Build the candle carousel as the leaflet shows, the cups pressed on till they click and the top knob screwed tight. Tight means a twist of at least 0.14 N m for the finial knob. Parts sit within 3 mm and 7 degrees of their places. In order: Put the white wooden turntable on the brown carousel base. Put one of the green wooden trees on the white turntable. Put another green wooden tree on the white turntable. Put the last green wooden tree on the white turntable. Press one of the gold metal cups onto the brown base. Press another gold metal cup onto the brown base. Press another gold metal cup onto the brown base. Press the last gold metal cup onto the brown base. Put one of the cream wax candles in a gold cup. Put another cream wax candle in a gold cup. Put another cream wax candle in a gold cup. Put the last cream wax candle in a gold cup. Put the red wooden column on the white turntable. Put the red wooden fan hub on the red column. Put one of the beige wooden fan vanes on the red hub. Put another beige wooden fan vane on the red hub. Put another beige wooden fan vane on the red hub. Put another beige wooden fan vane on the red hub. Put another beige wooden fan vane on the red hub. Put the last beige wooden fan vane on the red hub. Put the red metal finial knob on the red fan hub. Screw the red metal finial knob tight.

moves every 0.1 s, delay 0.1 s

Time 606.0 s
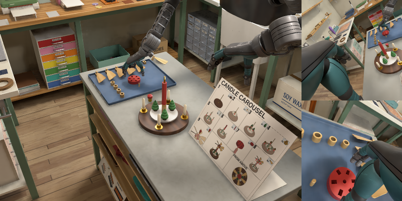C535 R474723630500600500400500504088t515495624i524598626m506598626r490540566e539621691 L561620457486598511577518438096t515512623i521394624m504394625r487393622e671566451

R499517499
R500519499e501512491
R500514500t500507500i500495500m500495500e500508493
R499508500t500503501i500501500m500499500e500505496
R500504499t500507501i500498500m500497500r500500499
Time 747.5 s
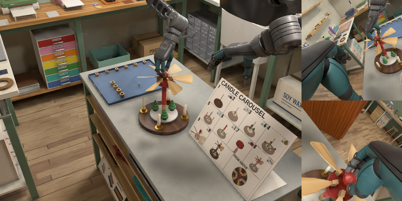C535 R513669542500600500437500422019t509530623i525563625m506564624r490543556e498607647 L560620457486598511577518438096t515512623i521394624m504394625r487393622e671566451

Rt501496500i500503500m500504500
R500499500500503500500t503492500i500508500m500509500r500499501
R500498500500503500500t505489501i499512500m500511501r500499505
R500498500t505492501i499509500m500507501r500499505
R500499500500501500500r500499505
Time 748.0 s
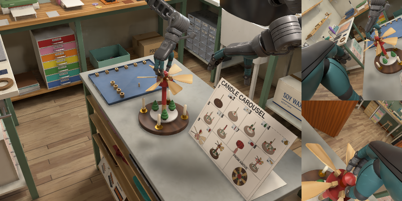C535 R513669542500600500431500427035t511522624i525571625m506572625r490542557e498609646 L561620457486598511577518438096t515512623i521394624m504394625r487393622e671566451

Rt502500500r500499505
Rr500499505
hold
R500494500
R500480500e496489499
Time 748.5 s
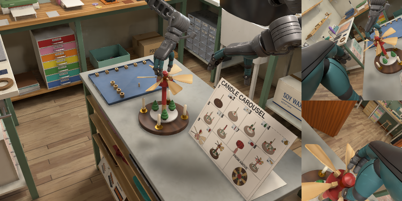C535 R513668542500600500431500428043t515518624i524576625m506575625r490540566e498609646 L561620457486598511577518438096t515512623i521394624m504394625r487393622e671566451

R500464500e493481499
R500451500
R501449500
R500454499
R500466499
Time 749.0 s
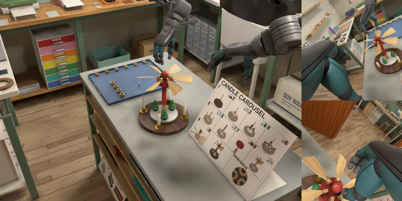C535 R513650542500600499431499428043t515518624i524576625m506575625r490540566e495600646 L561620457486598511577518439096t515512623i521394624m504394625r487393622e671566451

R500482499
hold
hold
hold
hold
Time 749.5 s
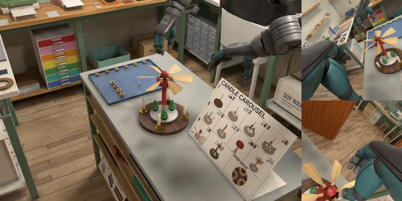C535 R513641542500600500431500428043t515518624i524576625m506575625r490540566e494597645 L561620457486598511577518439096t515512623i521394624m504394625r487393622e671566451

hold
hold
hold
hold
hold
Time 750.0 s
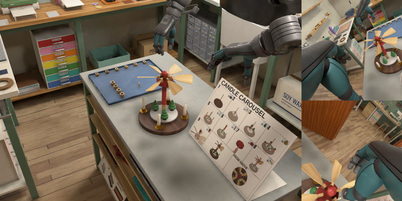C535 R513641542500600500431500428043t515518624i524576625m506575625r490540566e494597645 L561620457486598511577518438096t515512623i521394624m504394625r487393622e671566451

done
